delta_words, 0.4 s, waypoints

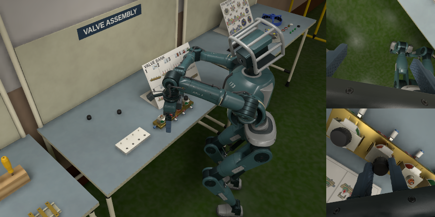R 93 1134 1364, 1 100 0, 11 0 -99, 27. L 32 850 895, 0 100 0, 16 0 99, 110. Base. Camera 2039, 0 66 75, 100 0 0

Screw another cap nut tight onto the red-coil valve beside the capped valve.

R right 1 down 6 away 1 ccw 24 close 7 L right 0 B500500500
